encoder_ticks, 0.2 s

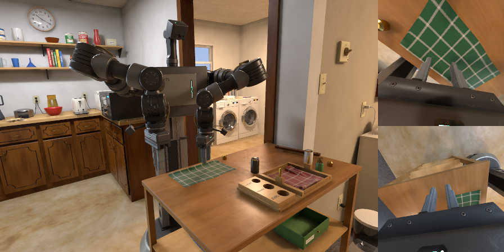R joints 107 26 -116 99 -69 12 60, 540 -213 992, 0 0 -100, -98 -20 0, 22. L joints 97 1 -114 119 -66 -5 69, 374 45 909, 0 1 -100, 70 -72 0, 45. Torso joints 776. Base. Camera 1223 -343 1273, -92 33 -21, 35 94 -4
3264,2341,725,3176,1262,2184,2734,22,3151,2064,746,3399,1302,1990,2831,45,776,0,0,2048

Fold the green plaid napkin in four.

3266,2341,726,3178,1261,2185,2736,22,3161,2048,740,3367,1315,2009,2708,45,774,0,0,2048
